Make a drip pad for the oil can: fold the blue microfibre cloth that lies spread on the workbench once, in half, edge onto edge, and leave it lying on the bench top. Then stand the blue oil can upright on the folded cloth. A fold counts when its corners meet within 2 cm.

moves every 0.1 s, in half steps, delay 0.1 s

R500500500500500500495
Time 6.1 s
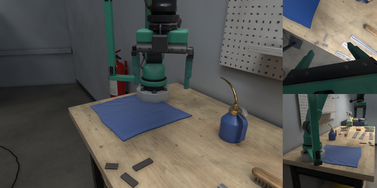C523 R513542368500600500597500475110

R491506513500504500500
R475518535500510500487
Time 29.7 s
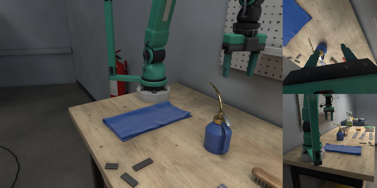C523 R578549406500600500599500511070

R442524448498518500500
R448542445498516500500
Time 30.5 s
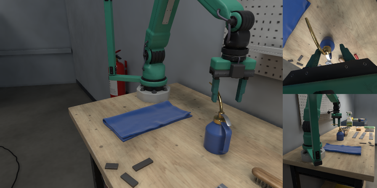C523 R566566391500600500600500499063

R501558494
R502536496
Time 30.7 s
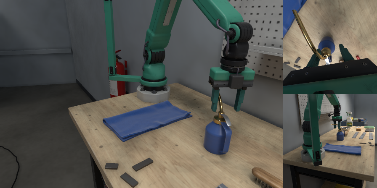C523 R566573390500600500600500499060

R500524500500500500465
hold
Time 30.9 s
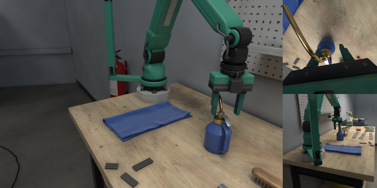C523 R566574390500600499600500499061

R500500500500500500500
R500502500500500500514
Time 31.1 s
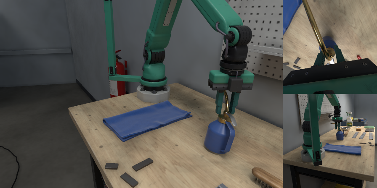C523 R565573389500600499600500498027

hold
hold
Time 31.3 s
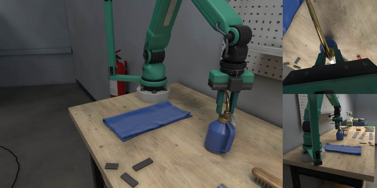C523 R565573390500600499600500498026

hold
R500498500500500500529
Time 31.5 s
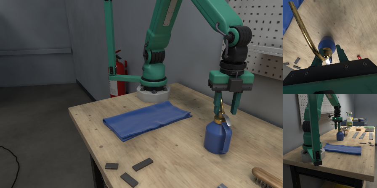C523 R565574389500600499600500498041

hold
hold
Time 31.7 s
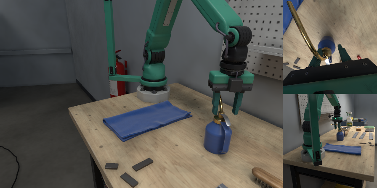C523 R565574389500600499600500498062

hold
R500500500
R493500493
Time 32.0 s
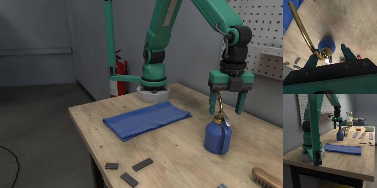C523 R565573389500600499600500498070

R482502478500500500490
R475510472
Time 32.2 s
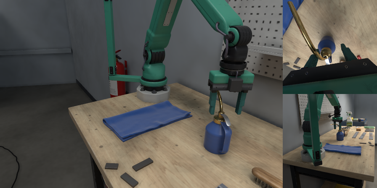C523 R565573389500600499600500498070

R479524476
R486528485
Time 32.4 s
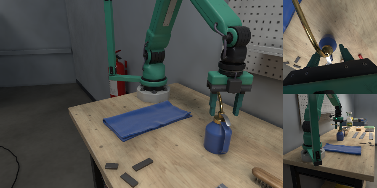C523 R563574387500600499600500498060

R493520493
hold
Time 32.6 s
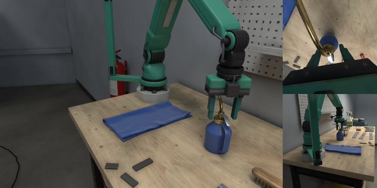C523 R562576385500600499600500498060

R500502500500498500465
hold
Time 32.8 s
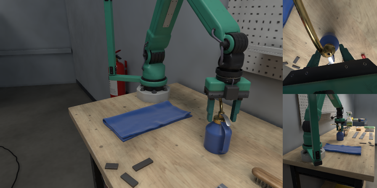C523 R561577385500600499600500498060

hold
hold
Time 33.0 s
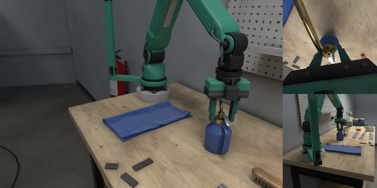C523 R561577385500600499600500498039

hold
R500492500
R500478502
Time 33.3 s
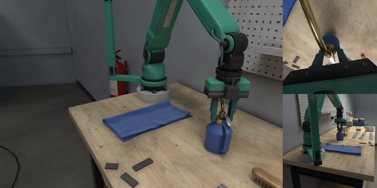C523 R561577385500600499600500499039

R500460502
R500444500
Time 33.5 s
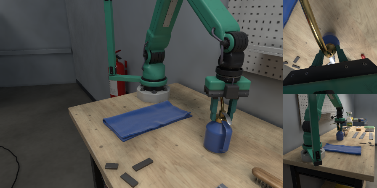C523 R561576385500600500600500499039

R500448500
hold
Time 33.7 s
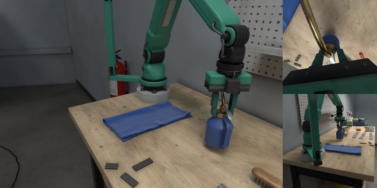C523 R561571385500600499600500499039

hold
hold
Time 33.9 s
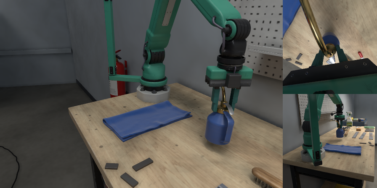C523 R561569385500600499600500499039

hold
R484496516
R463494532
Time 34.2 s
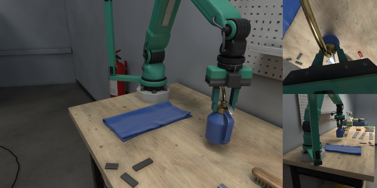C523 R561569385500600499600500499039

R437492555
R421492569
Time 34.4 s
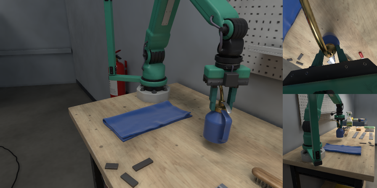C523 R559568387500600499600500499039

R410494580
R404496582
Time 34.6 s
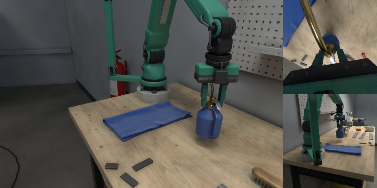C523 R553568393500600499600500499039

R402496585
R402494587
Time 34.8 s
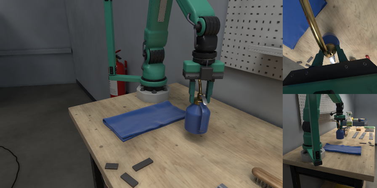C523 R545568399500600499600500499039

R402494587
R402496587
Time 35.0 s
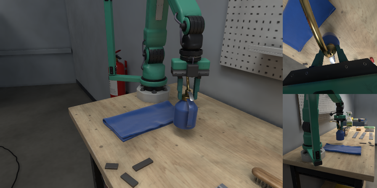C523 R537567407500600499600500499039

R402498583
R400500581
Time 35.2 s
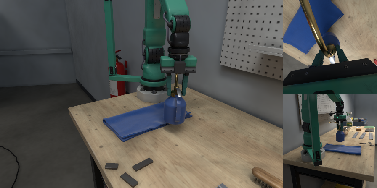C523 R529567414500600499600500499039

R404504578
R411510574502502500500
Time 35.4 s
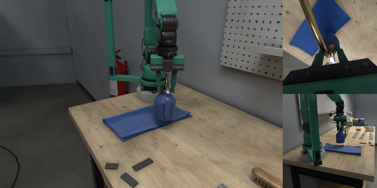C523 R521567421500600499600500499039

R435524555
R459536534
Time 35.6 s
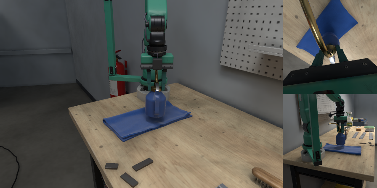C523 R513568427500600499600500499039

R482538516
R492530505
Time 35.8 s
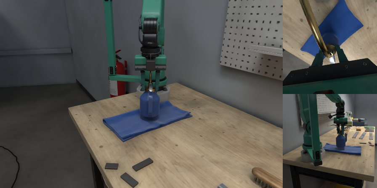C523 R509571431500600500600500498039

R498518500
hold
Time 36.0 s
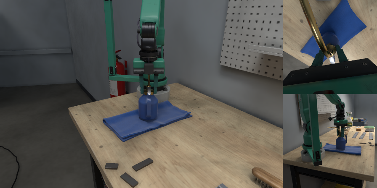C523 R508574432500600500600500498039

hold
R500498500
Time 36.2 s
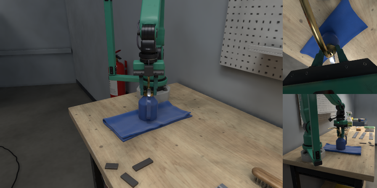C523 R508575432500600500600500498039

hold
hold
R500500500500500500526
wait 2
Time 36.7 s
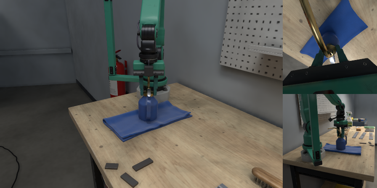C523 R508575432500600500600500498039

hold
hold
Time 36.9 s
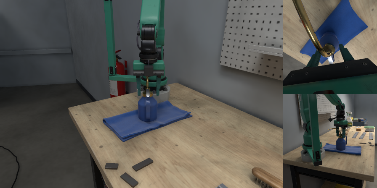C523 R508575431500600500600500498066

hold
R500488500500500500506
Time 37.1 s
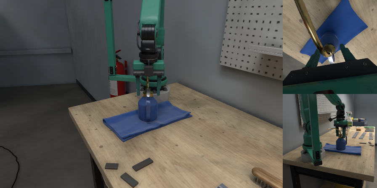C523 R508575431500600500600500498065

R500466500
R499438494500500500507
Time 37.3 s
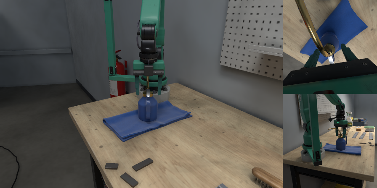C523 R508574432500600500600500498071

R501412486
R501396474
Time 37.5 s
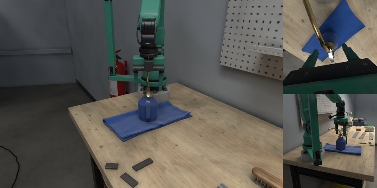C523 R508569431500600500600500498078

R502388464
R502396458
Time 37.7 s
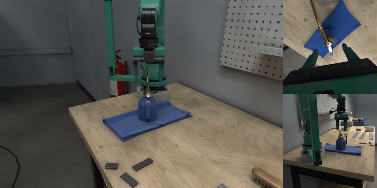C523 R508560429500600500600500498078

R501410456
R500436464500500500505
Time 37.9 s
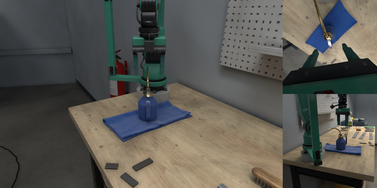C523 R508551425500600500600500498078

R500464478
hold
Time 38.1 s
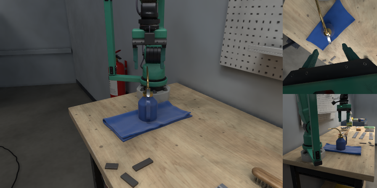C523 R508545422500600500600500498083

R500498498500500500497
hold
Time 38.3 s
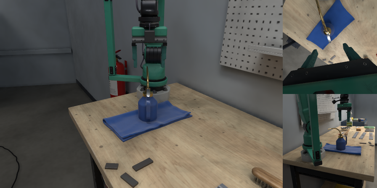C523 R508544422500600500600500498083

hold
hold
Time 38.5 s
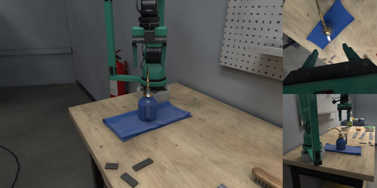C523 R508544422500600500600500498080

hold
hold
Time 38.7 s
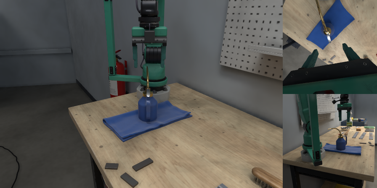C523 R508544422500600500600500498080

hold
hold
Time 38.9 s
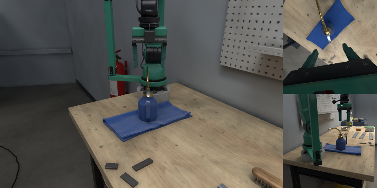C523 R508545422500600500600500498080

hold
hold
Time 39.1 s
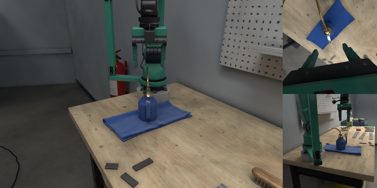C523 R508545422500600500600500498080

hold
hold
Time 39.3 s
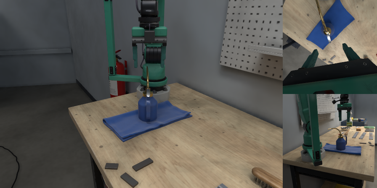C523 R508545422500600500600500498080

done
